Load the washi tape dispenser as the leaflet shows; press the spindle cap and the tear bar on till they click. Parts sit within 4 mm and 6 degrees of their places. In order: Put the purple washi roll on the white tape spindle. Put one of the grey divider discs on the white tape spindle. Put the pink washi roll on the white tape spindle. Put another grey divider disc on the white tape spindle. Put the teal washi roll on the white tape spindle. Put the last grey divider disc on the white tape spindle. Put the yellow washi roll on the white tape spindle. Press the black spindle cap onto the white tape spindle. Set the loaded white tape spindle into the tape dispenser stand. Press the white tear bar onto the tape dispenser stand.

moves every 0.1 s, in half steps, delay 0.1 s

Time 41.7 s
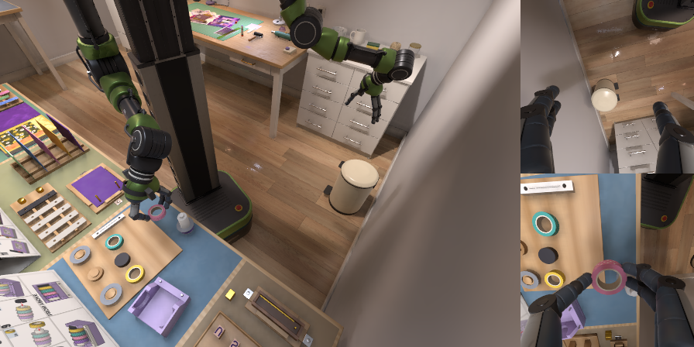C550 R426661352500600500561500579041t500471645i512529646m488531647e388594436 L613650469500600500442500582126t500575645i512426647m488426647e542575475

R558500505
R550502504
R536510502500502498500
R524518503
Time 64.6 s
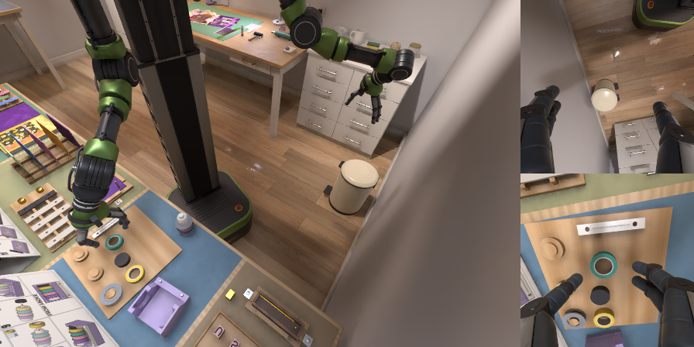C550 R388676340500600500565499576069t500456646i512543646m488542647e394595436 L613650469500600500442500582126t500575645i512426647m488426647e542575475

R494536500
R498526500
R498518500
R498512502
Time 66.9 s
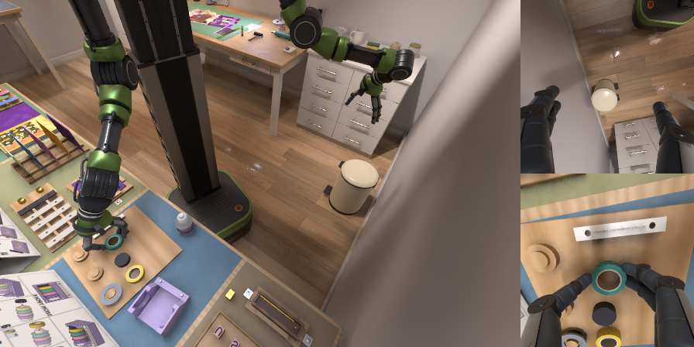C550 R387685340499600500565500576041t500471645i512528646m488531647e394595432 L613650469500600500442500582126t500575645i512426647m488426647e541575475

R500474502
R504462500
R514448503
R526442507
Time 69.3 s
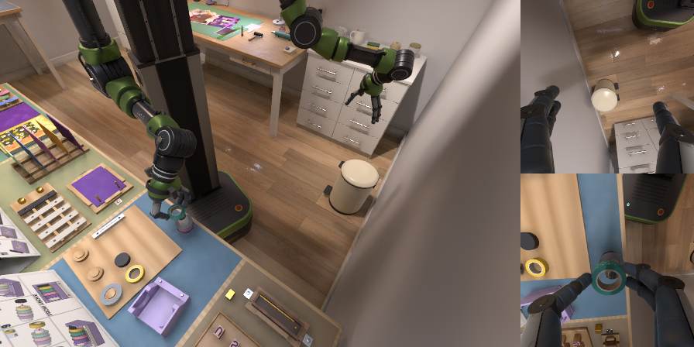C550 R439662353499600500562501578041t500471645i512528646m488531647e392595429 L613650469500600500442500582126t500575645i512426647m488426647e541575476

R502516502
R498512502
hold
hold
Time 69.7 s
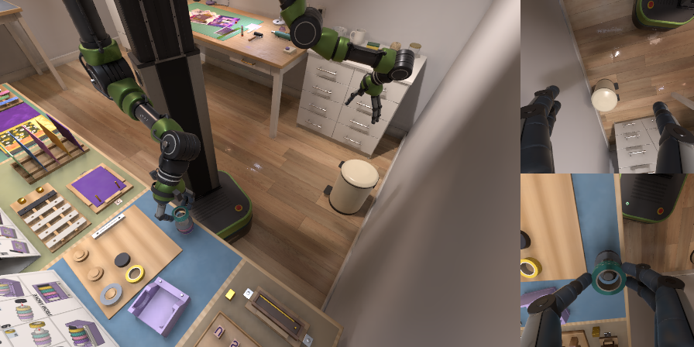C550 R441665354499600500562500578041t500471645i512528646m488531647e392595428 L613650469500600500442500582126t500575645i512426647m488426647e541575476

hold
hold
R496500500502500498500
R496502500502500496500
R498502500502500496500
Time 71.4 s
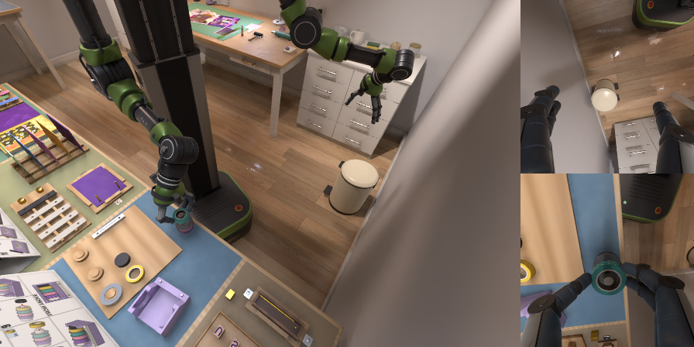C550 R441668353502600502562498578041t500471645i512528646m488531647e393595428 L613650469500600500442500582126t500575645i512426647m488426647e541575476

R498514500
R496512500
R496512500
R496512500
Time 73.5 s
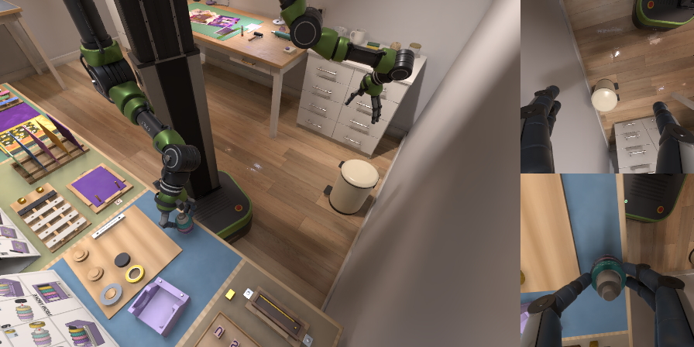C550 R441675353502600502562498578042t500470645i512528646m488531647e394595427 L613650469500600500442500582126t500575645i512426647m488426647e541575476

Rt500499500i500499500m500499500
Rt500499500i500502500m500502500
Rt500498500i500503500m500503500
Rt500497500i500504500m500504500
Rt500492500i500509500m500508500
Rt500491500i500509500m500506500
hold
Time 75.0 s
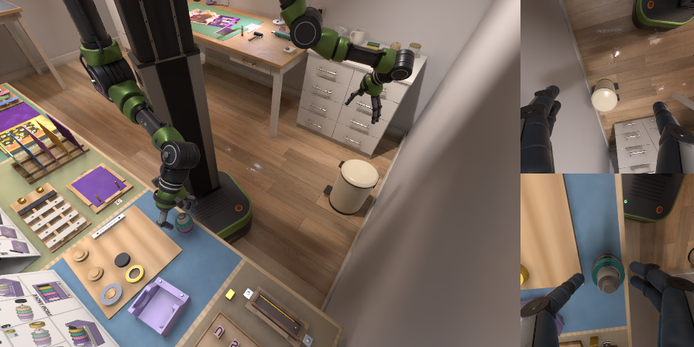C550 R441671353502600501562498578064t500458646i512539646m488540647e393595427 L613650469500600500442500582126t500575645i512426647m488426647e541575476

R483438483500490500500
R469448469500486500500
R456468452500482500500
R451484440498480500500
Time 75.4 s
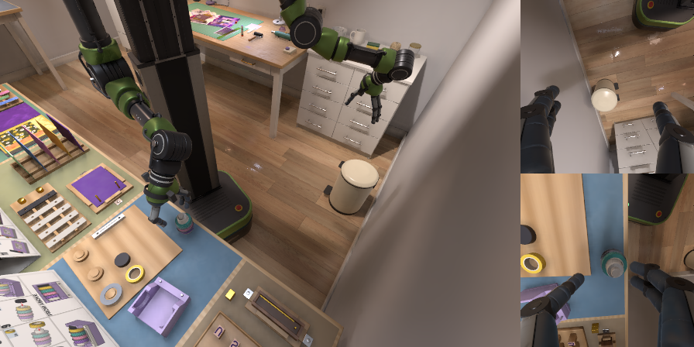C550 R438661350502600502557497582064t500458646i512539646m488540647e392595429 L613650469500600500442500582126t500575645i512426647m488426647e541575476

R449496436498478502500
R449500436498476502500
R449504438498476502500
R449506436498474500500
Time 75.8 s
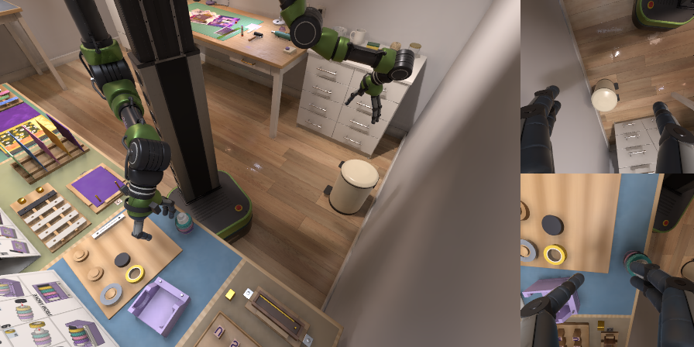C550 R429660339501600502545498589064t500458646i512539646m488540647e393595428 L613650469500600500442500582126t500575645i512426647m488426647e541575476

R449512436498474500500
R449516436498474500500
R449520438498476502500
R451518438496476502500
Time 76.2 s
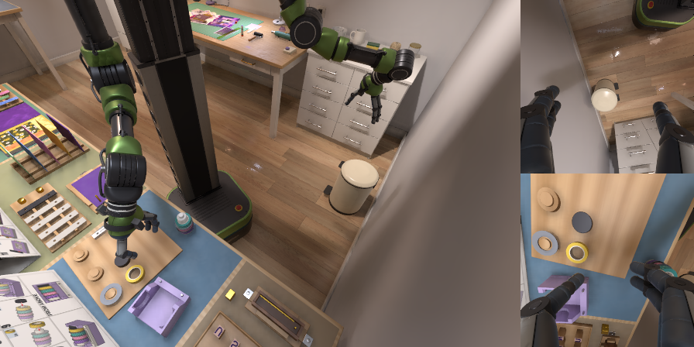C550 R421663327501600502530498595064t500458646i512539646m488540647e395595424 L613650469500600500442500582126t500575645i512426647m488426647e541575476

R449518438498476500500
R449518436498478500500
R447518435498480500500
R449518438498482500500
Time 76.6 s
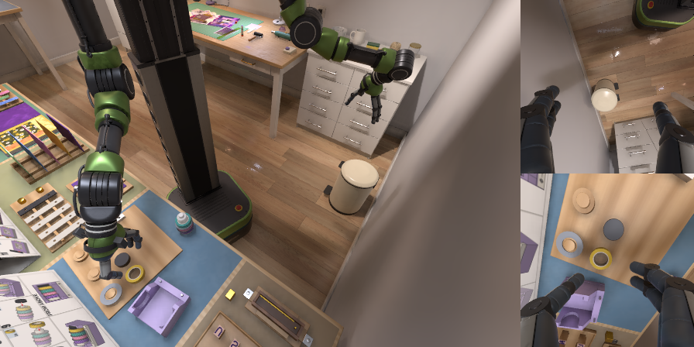C550 R412666316500600501517499599064t500458646i512539646m488540647e397595417 L613650469500600500442500582126t500575645i512426647m488426647e541575476

R449518440498484500500
R453520444498490500500
R458524452498494500500
R468530462
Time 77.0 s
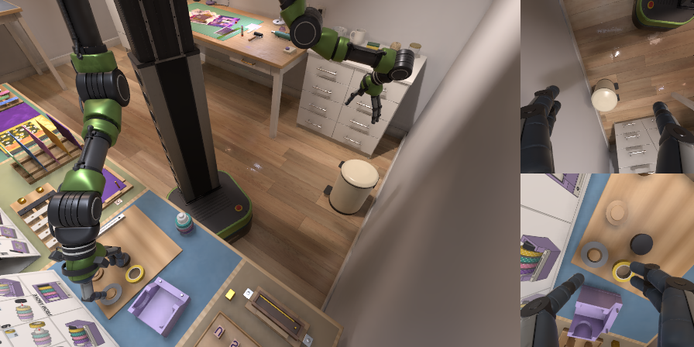C550 R404670305500600501508499600064t500458646i512539646m488540647e396593407 L613650469500600500442500582126t500575645i512426647m488426647e541575476

R479534475
R487534487
R494530496
R496524500
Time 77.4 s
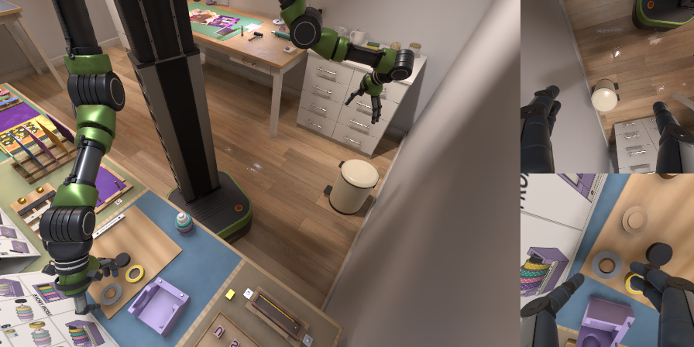C550 R400676300500600500507500600064t500458646i512539646m488540647e396591400 L613650469500600500442500582126t500575645i512426647m488426647e541575476

R498518502
R498512500
R498506500
hold
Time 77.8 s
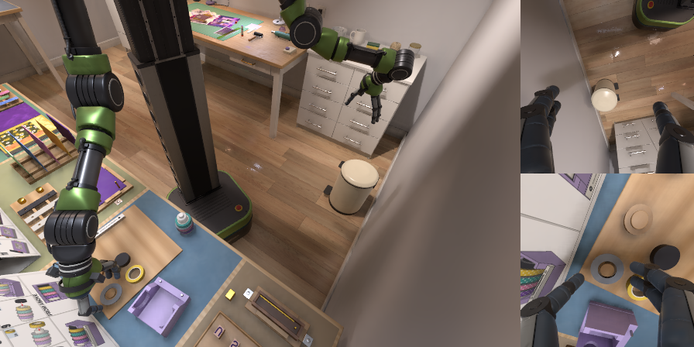C550 R400679300500600500507500600064t500458646i512539646m488540647e396591398 L613650469500600500442500582126t500575645i512426647m488426647e541575476

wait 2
R496504502
R496508502
R496512502
R496514500
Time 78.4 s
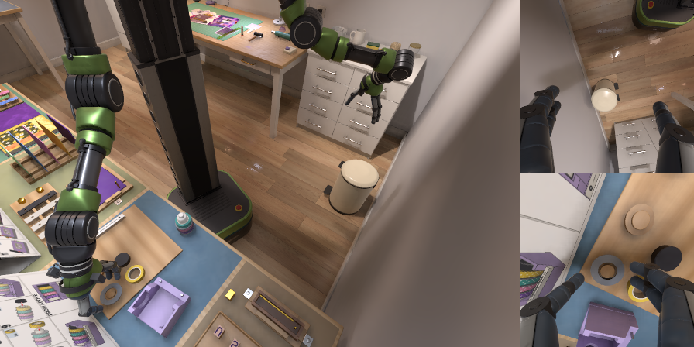C550 R400680300500600500507500600064t500458646i512539646m488540647e396591398 L613650469500600500442500582126t500575645i512426647m488426647e541575476

R496516500
R496516500
R498514502
R500512502
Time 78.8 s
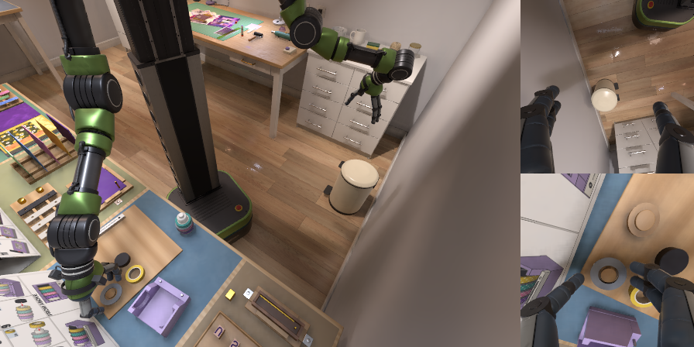C550 R399683300500600500507500600064t500458646i512539646m488540647e396590396 L613650469500600500442500582126t500575645i512426647m488426647e541575476

R500510502
R498508502
R498506502
hold
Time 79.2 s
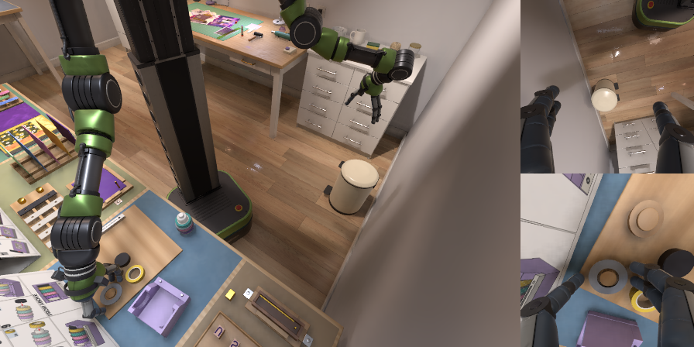C550 R400685300500600500507500600064t500458646i512539646m488540647e396590395 L613650469500600500442500582126t500575645i512426647m488426647e541575476

hold
hold
Rt500504500i500496501m500496500
R498498502t500512500i500488501m500488500
Rt500512500i500488500m500488500
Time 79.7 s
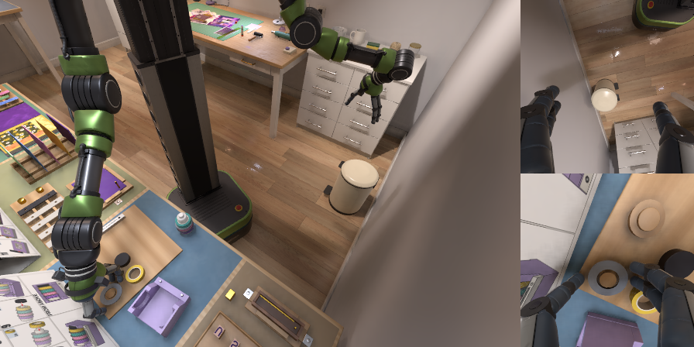C550 R400686300500600500507500600063t500459646i512539646m488539647e396590394 L613650469500600500442500582126t500575645i512426647m488426647e541575476

Rt500505500i500498500m500497500
R498498500t500503499i500500499m500498499
Rt500507498i500497499m500495499
Rt500507498i500494499m500493499
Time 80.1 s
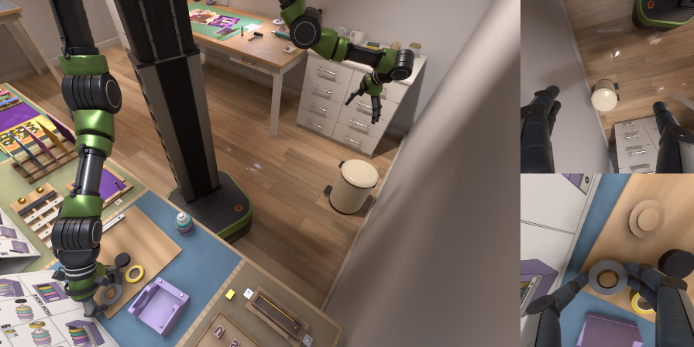C550 R400686300500600500507500600050t500466646i512533647m488534647e396590395 L613650469500600500442500582126t500575645i512426647m488426647e541575476

Rt500508498i500493499m500491498
hold
hold
R498492502
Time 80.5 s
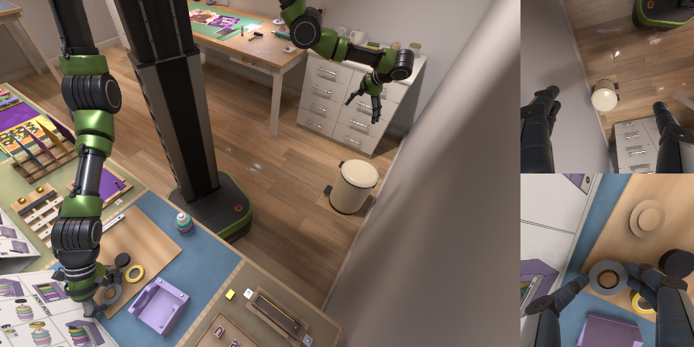C550 R400686300500600500507500600048t500467645i512531647m488534647e396590394 L613650469500600500442500582126t500575645i512426647m488426647e541575476

R500484502
R500472504
R502458504
R507448514500502500500
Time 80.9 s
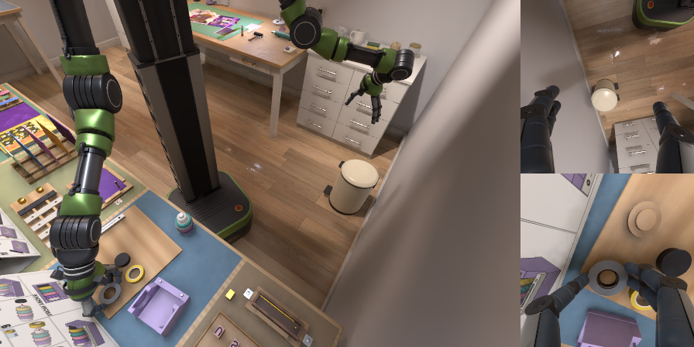C550 R400683300500600500507500600048t500467645i512531647m488533646e396590396 L613650469500600500442500582126t500575645i512426647m488426647e541575476

R517442529500506500500
R528448545500512500500
R537458558500516500500
R543468564500520500500
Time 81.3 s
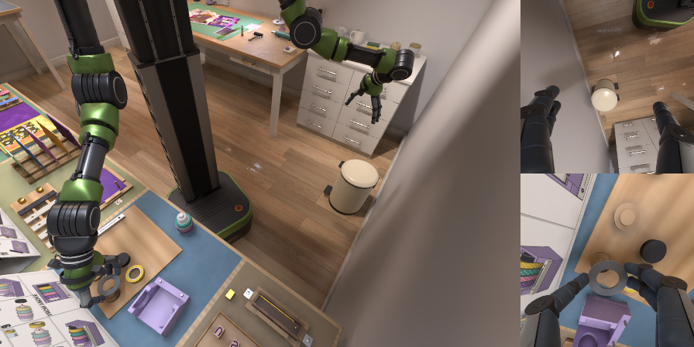C550 R402674304500600500511500599048t500467645i512531647m488533646e396593405 L613650469500600500442500582126t500575645i512426647m488426647e541575476

R545472564500524500500
R545472564502526500500
R547472564502528500500
R547472564502528500500
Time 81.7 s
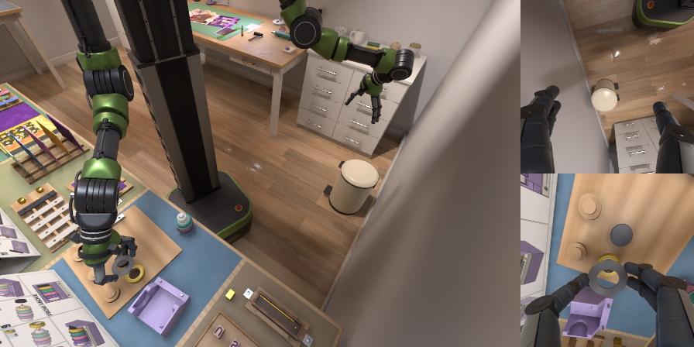C550 R410668316500600499524501597048t500467645i512531647m488533646e397594416 L613650469500600500442500582126t500575645i512426647m488426647e541575476

R549474562500528500500
R547474560500528500500
R547478562500528500500
R547480562502528500500
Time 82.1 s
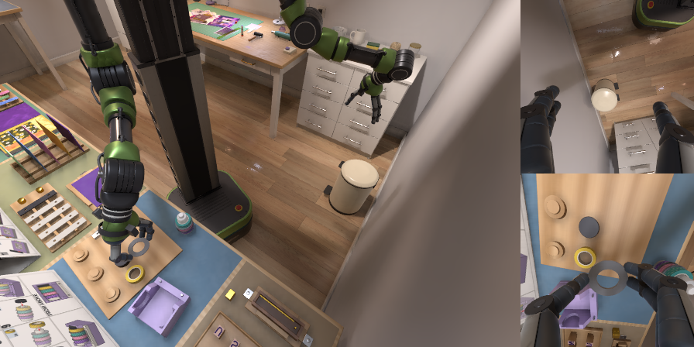C550 R419664327500600499540501591048t500467645i512531647m488533646e396595423 L613650469500600500442500582126t500575645i512426647m488426647e541575476

R547486564502526498500
R547490564502524498500
R547496568502520498500
R547498564500518500500
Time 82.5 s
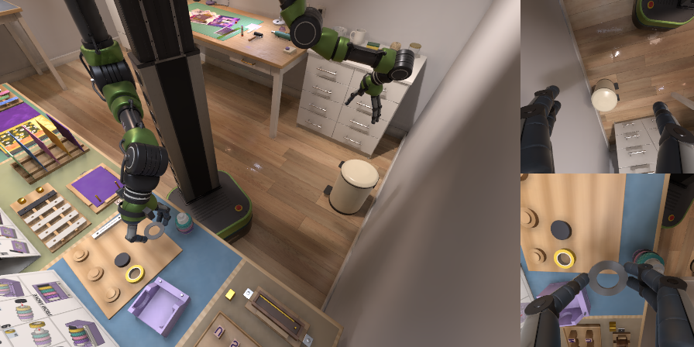C550 R428661338500600500555500584048t500467645i512531647m488533646e394595427 L613650469500600500442500582126t500575645i512426647m488426647e541575476

R547500562502514500500
R541504556
R536508548
R524518535
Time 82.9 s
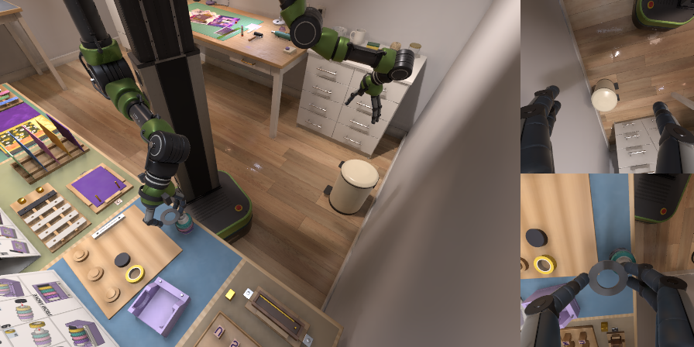C550 R437661349500600500562501578048t500467645i512531647m488533646e393595428 L613650469500600500442500582126t500575645i512426647m488426647e541575476

R515526521
R506528510
R502522504
R500516502
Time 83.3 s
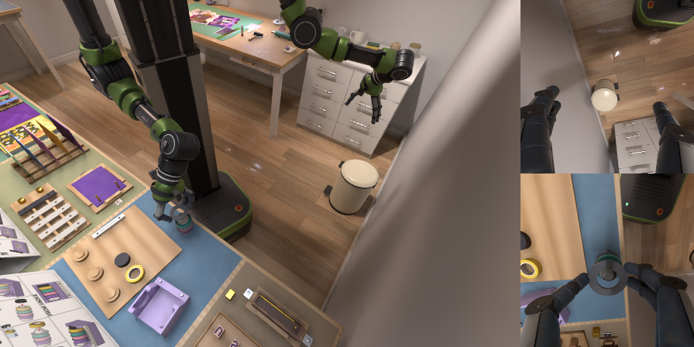C550 R441665354499600500562500578048t500467645i512531647m488533646e392595428 L613650469500600500442500582126t500575645i512426647m488426647e541575476

R498512500
hold
hold
hold
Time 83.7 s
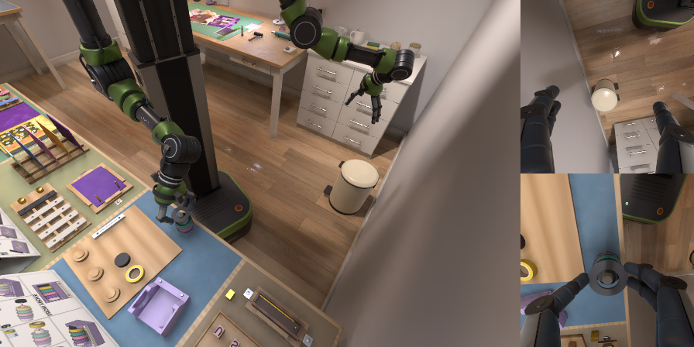C550 R441667354500600501562500578048t500467645i512531647m488533646e393595428 L613650469500600500442500582126t500575645i512426647m488426647e541575476

hold
R498500500
R498502498
R500502498500500498500
R500502498
R500504498
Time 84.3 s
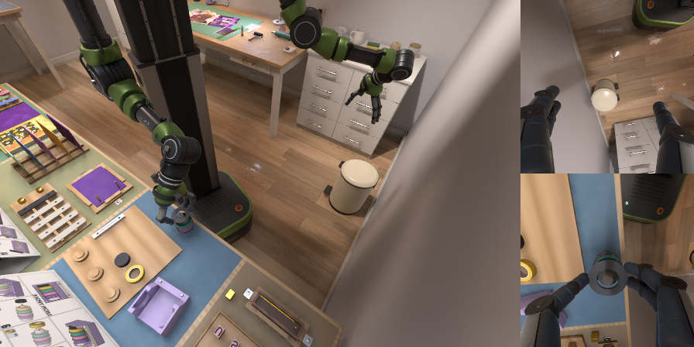C550 R441668353500600501562499578048t500467645i512531647m488533646e393595428 L613650469500600500442500582126t500575645i512426647m488426647e541575476

R498504500
R498504500
R498504500
R498506500
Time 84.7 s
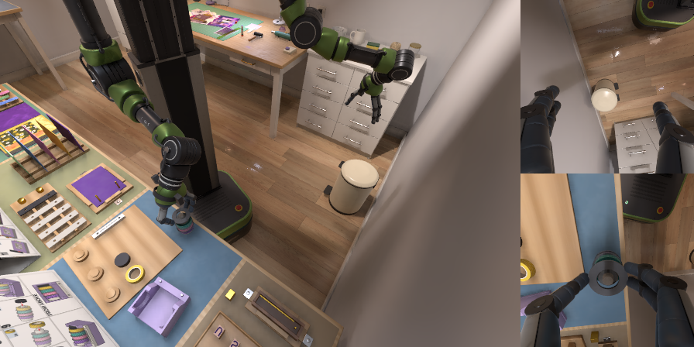C550 R441669353500600501562499578048t500467645i512531647m488533646e393595427 L613650469500600500442500582126t500575645i512426647m488426647e541575476

R498506500
R496506500
hold
R496504500
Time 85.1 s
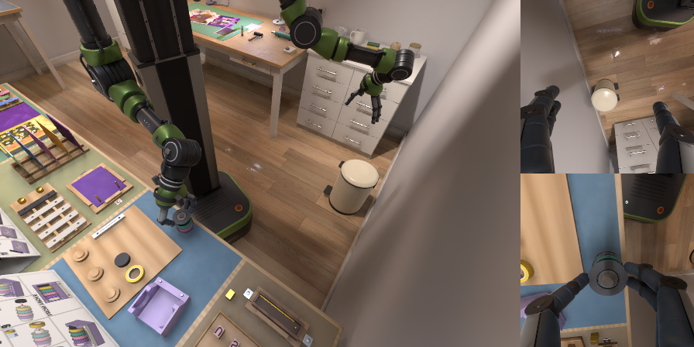C550 R441670353500600501562499578048t500467645i512531647m488533646e393595427 L613650469500600500442500582126t500575645i512426647m488426647e541575476

R498504500
R498508502
R498510502
R498512502
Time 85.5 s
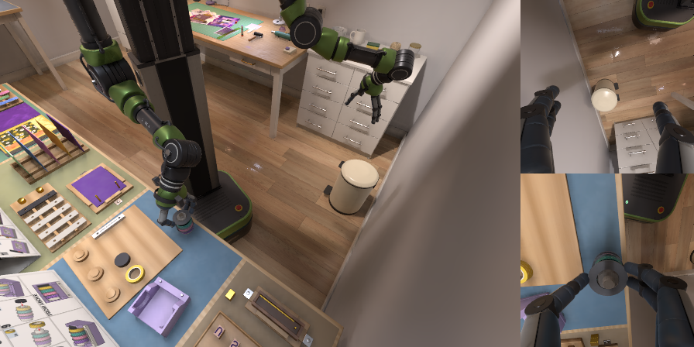C550 R441671353500600501562499578048t500467645i512531647m488533646e394595427 L613650469500600500442500582126t500575645i512426647m488426647e541575476

R498512500
R498510500
R498508500
R498506502
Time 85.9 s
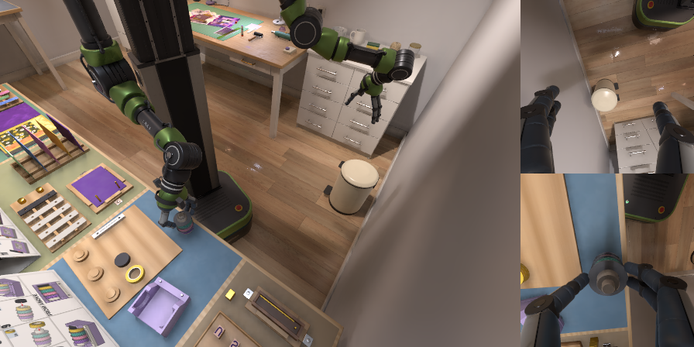C550 R441673353501600501562499578048t500467645i512531647m488533646e394595427 L613650469500600500442500582126t500575645i512426647m488426647e541575476

R498506502
hold
R498502500
R498502500
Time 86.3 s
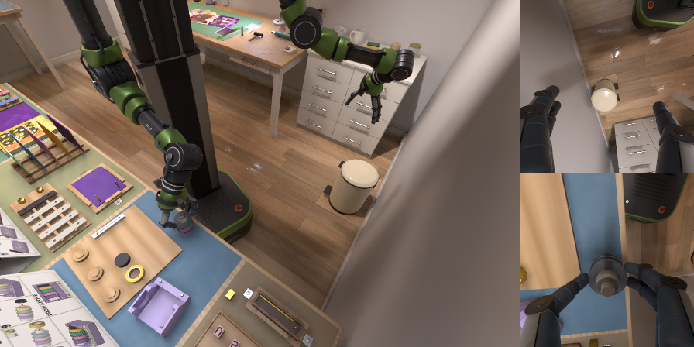C550 R441674353500600501562499578048t500467645i512531647m488533646e394595427 L613650469500600500442500582126t500575645i512426647m488426647e541575476

hold
hold
R496500500
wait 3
Rt500506499i500496499m500494499
Rt500502500i500499500m500498500
Rt500499500i500501500m500501500
Rt500498500i500502500m500502500
Rt500497500i500503500m500503500
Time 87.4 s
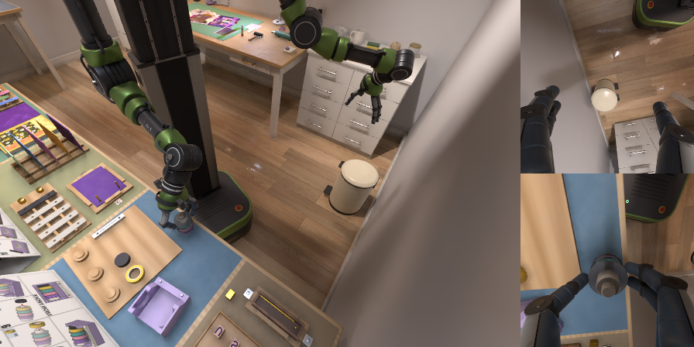C550 R441674353501600501562499578051t500465645i512533647m488535646e394595426 L613650469500600500442500582126t500575645i512426647m488426647e541575476

Rt500496500i500506500m500504500
Rt500493500i500509500m500507500
Rt500494500m500505500
hold
hold
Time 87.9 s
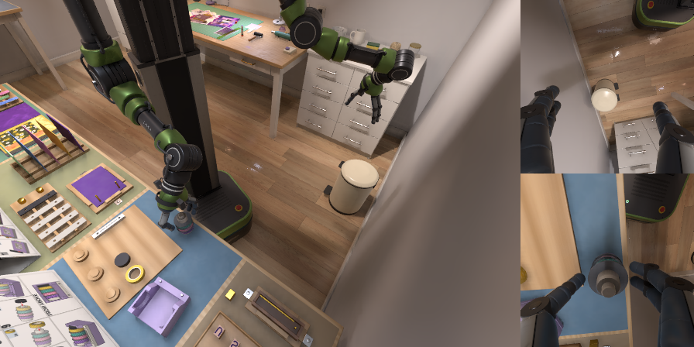C550 R441674353500600501562499578064t500459645i512540647m488541646e394595426 L613650469500600500442500582126t500575645i512426647m488426647e541575476

R498498500
R498494500
R498486500
R498472502
R496458500
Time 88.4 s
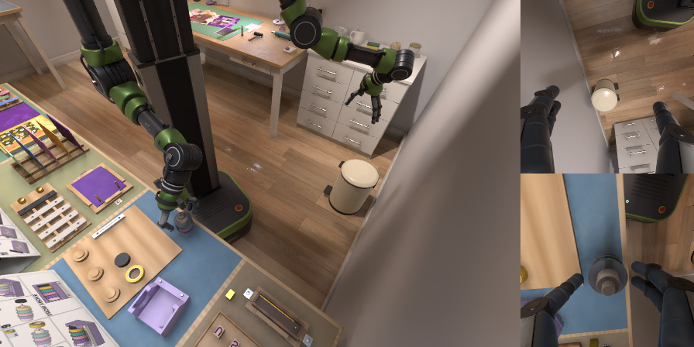C550 R441673353501600501562499578067t500457645i512542647m488541646e394595427 L613650469500600500442500582126t500575645i512426647m488426647e541575476

R492442496500498500500
R485436485500494500500
R471448469500490500500
R460466454500488500500
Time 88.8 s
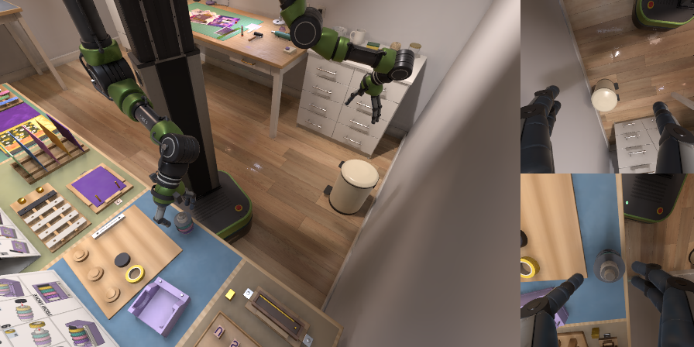C550 R441664352501600500561499579067t500457645i512542647m488541646e393595428 L613650469500600500442500582126t500575645i512426647m488426647e541575476

R453488442500486500500
R451502436500484500500
R451512436498482500500
R451518438498482500500
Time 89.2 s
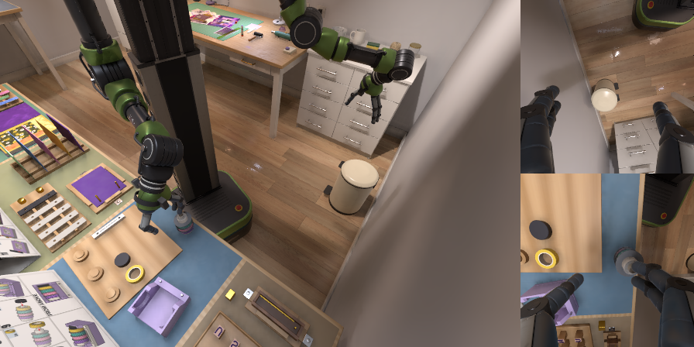C550 R434661343501600501554499584067t500457645i512542647m488541646e394595427 L613650469500600500442500582126t500575645i512426647m488426647e541575476

R453524442498482500500
R453528444498482502500
R453532444498482502500
R453534442498484500500
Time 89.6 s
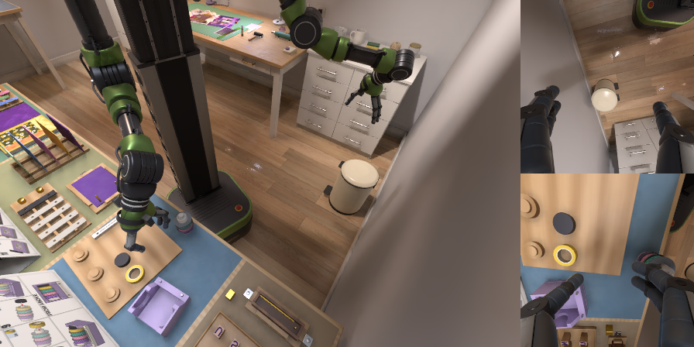C550 R425665332500600501545499589067t500457645i512542647m488541646e395595424 L613650469500600500442500582126t500575645i512426647m488426647e541575476

R453534442498484500500
R453534442498486500500
R456538446498488500500
R462542452498492500500
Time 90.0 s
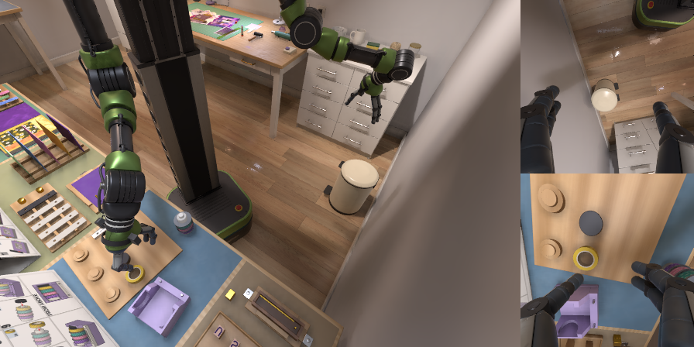C550 R418671322500600501536499593067t500457645i512542647m488541646e397595418 L613650469500600500442500582126t500575645i512426647m488426647e541575476

R474544467
R483544479
R490540492
R494534498
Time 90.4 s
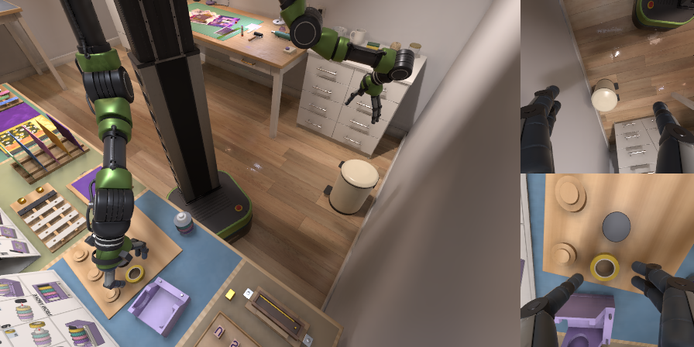C550 R412679315500600500532500595067t500457645i512542647m488541646e398594410 L613650469500600500442500582126t500575645i512426647m488426647e541575476

R496526500
R498520502
R498514502500500500500
R498508502
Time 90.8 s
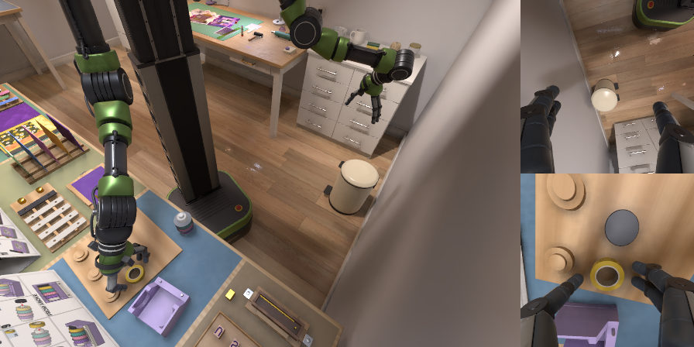C550 R412684314500600500532500595067t500457645i512542647m488541646e399593408 L613650469500600500442500582126t500575645i512426647m488426647e541575476

hold
hold
hold
Rt500505500i500495500m500495500
Rt500512500i500488500m500488500
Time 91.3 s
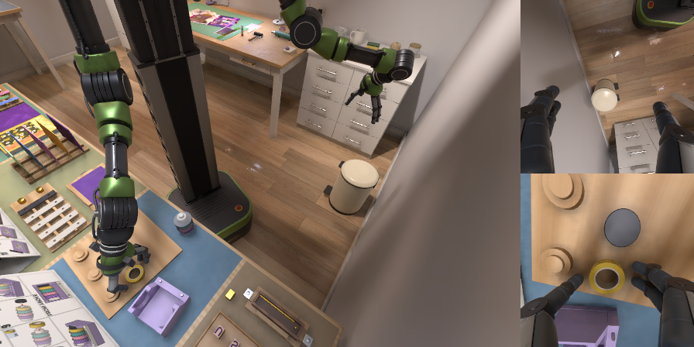C550 R412685314500600500532500595067t500458645i512542647m488541646e399593407 L613650469500600500442500582126t500575645i512426647m488426647e541575476

Rt500512500i500488500m500488500
Rt500512500i500488500m500488500
Rt500501500i500499500m500499500
Rt500504499i500498499m500497499
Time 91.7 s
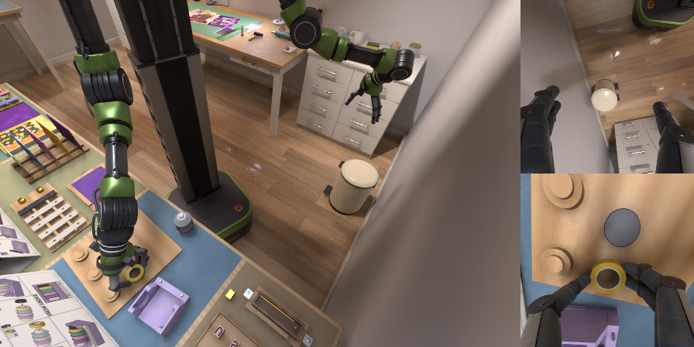C550 R412685314500600500532500595044t500469646i512530647m488531647e399593407 L613650469500600500442500582126t500575645i512426647m488426647e541575476

Rt500509497i500495498m500493498
Rt500513497i500491498m500490498
Rm500490498
Rt500512497i500490498m500488498
